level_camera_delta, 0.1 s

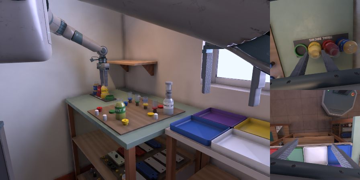R 242 122 442, 0 100 0, -43 0 90, 128. L -251 260 1333, 0 100 -1, -61 0 79, 50. Base. Camera 374, -1 23 97, 100 3 0

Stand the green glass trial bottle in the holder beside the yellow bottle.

R500500500500500500500 L501484499 B500500500
